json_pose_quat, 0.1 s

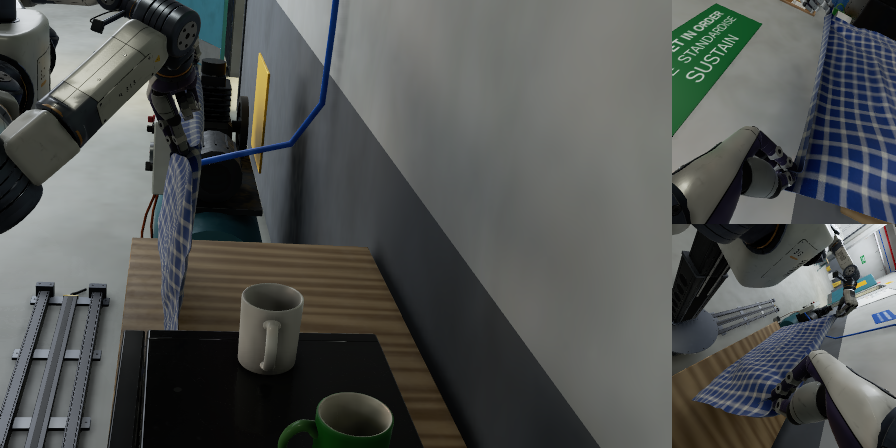R 368 -287 460, 34 -1 -94, -24 97 -9, 0, tips 14 36 126, 24 47 124, 7 52 126, -10 43 56, -22 42 51. L 399 299 468, 64 0 -77, -49 77 -41, 0, tips 16 -39 125, 25 -50 126, 4 -46 125, -10 -43 56, -22 -42 51. Base. Camera 337 -1546 860, 21 90 -38, 98 -18 12
{"right": {"position": [0.368, -0.287, 0.460], "rotation": [0.173, -0.127, 0.976, -0.026], "gripper": 0.000, "thumb": [0.014, 0.036, 0.126], "index": [0.024, 0.047, 0.124], "middle": [0.007, 0.052, 0.126], "ring": [-0.010, 0.043, 0.056], "little": [-0.022, 0.042, 0.051]}, "left": {"position": [0.399, 0.299, 0.468], "rotation": [0.320, -0.318, 0.885, -0.115], "gripper": 0.000, "thumb": [0.016, -0.039, 0.125], "index": [0.025, -0.050, 0.126], "middle": [0.004, -0.046, 0.125], "ring": [-0.010, -0.043, 0.056], "little": [-0.022, -0.042, 0.051]}, "base": [0.000, 0.000, 0.000]}

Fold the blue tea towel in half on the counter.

{"right": {"position": [0.368, -0.287, 0.462], "rotation": [0.173, -0.126, 0.976, -0.027], "thumb": [0.017, 0.059, 0.117], "index": [0.021, 0.039, 0.121], "middle": [0.005, 0.042, 0.121], "ring": [-0.010, 0.044, 0.056], "little": [-0.021, 0.041, 0.052]}, "left": {"position": [0.400, 0.299, 0.470], "rotation": [0.321, -0.316, 0.885, -0.115], "thumb": [0.017, -0.059, 0.118], "index": [0.021, -0.039, 0.121], "middle": [0.005, -0.040, 0.121], "ring": [-0.011, -0.043, 0.056]}}
